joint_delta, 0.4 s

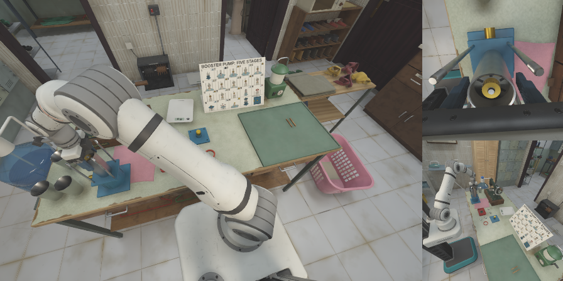R joints -51 44 81 0 56 -37, 453 493 212, 0 0 -100, 100 -4 0, 75. Torso joints 580. Base. Camera -7 129 801, 56 -17 -81, -30 -96 0

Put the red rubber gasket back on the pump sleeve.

R500474482500544500500 B500500500
